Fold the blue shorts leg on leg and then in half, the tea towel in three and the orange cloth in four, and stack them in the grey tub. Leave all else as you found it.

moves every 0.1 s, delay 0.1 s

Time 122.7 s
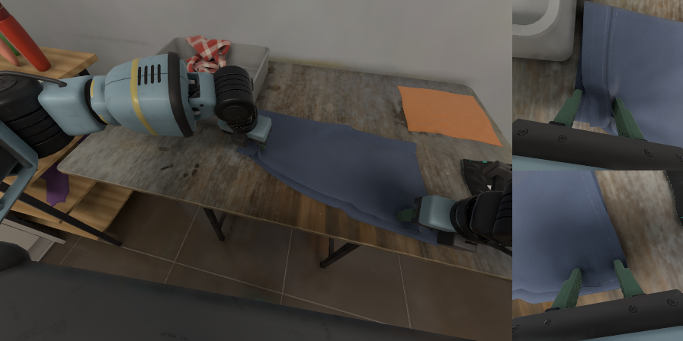C554 R583602289513593535594500465052e638547224 L496602345514593535592500461050e414547306 E509554

hold
R500495500500500500505 L500495500499500501504
R501489500499500500504 L499489500
R501482500498500501500 L499483500498500501500
R501479500497500501500 L498480499
R502477500497500501500 L498478498497500501500e501485501
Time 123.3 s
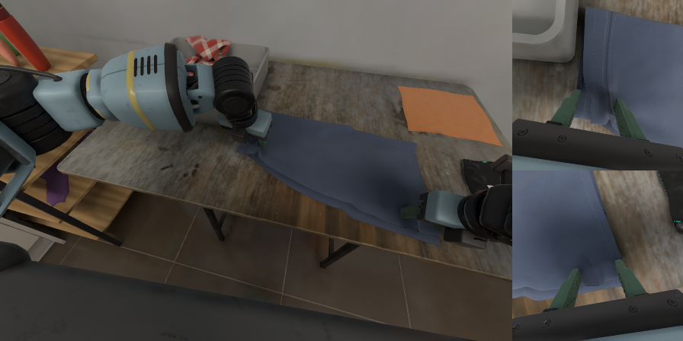C554 R584598289513593534594500465056e638545224 L496598345513593533592500462054e414545307 E509554

R504478500496500501503e501489500 L499477496497499501503
R506478499496500502500 L500477494497499501500
R507479498495500502500 L500478491497500501500
R508480497494500502500 L500480489496499502500
R509481497494500502500 L500481489496499502503
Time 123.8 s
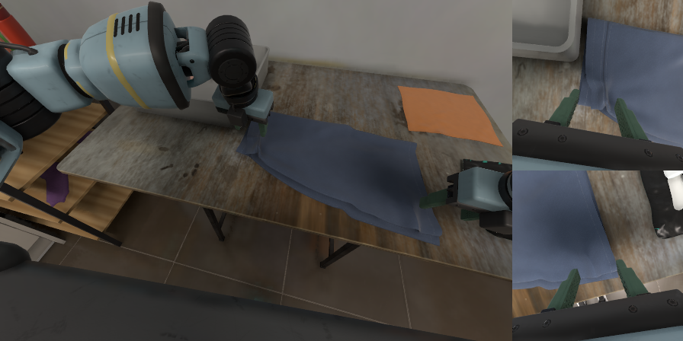C554 R586586288510596527594500465059e639540223 L495586343512595528593500462057e414538307 E509554

R509485498495500501500 L500485491497499501500
R506491498497500501504 L499490493
R503495499 L499495496
R501499500499500500497
hold
